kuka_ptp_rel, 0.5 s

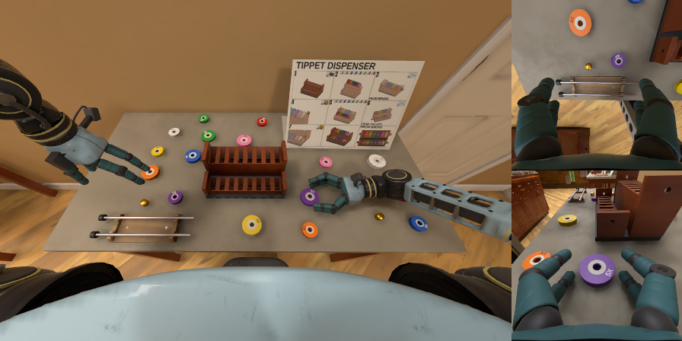R joints 33 80 -73 104 157 -54 -28, 347 -194 30, 1 94 -34, 100 -1 0, 67, tips 19 -42 131, 19 41 131, -19 42 131, -19 -42 131. L joints 22 106 -14 132 -73 87 -53, 330 340 191, 0 0 -100, 0 -100 0, 112, tips 19 66 131, 19 -66 131, -19 -66 131, -19 66 131. Torso joints 707. Base. Head 0 58. Camera 121 0 543, 53 0 -85, 0 -100 0

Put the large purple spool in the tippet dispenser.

R: PTP_REL {A1 -0.12, A2 -1.01, A3 -0.03, A4 0.90, A5 -0.85, A6 1.73, A7 0.84}
R: GRIP(68.2)
